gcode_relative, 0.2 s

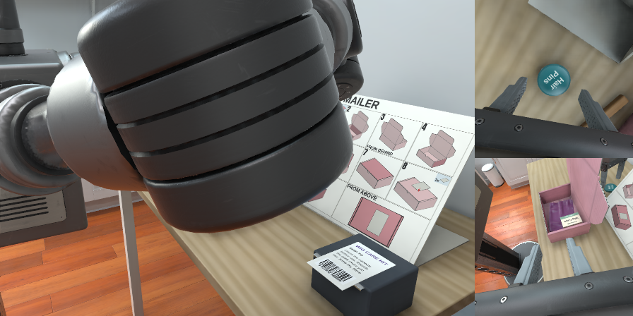R 407 -246 252, 0 79 -62, 100 0 0, 40. L 704 126 52, 6 -17 -98, -93 -38 0, 82. Base. Camera 112 -765 425, 42 84 -34, 89 -45 0

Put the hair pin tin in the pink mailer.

T2 G91 G1 X1.8 Y-3.7 Z-15.3 A-0.7 B-0.1 C0.0 S79.3
